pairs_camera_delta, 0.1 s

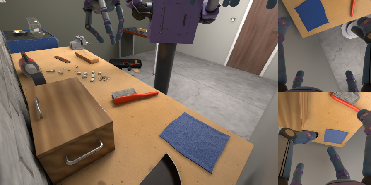R -113 -229 560, 24 95 21, 96 -26 7, 46, tips 0 -42 179, 110 0 179, 0 23 183, -109 0 179. L 290 -293 439, -5 84 54, -92 -25 30, 195, tips 0 110 179, 110 0 179, 0 -110 179, -110 0 179. Camera 478, 5 -84 -54

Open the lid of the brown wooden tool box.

R: position x=+4 y=+42 z=-32 rotation rx=-9.9 ry=-4.5 rz=-6.5 grip=-9 thumb thumb_x=+0 thumb_y=-1 thumb_z=+0 index index_x=+0 index_y=+0 index_z=+0 middle middle_x=+0 middle_y=-11 middle_z=-4 ring ring_x=+0 ring_y=+0 ring_z=+0 | L: position x=+0 y=+0 z=+0 rotation rx=+0.1 ry=-0.1 rz=+0.1
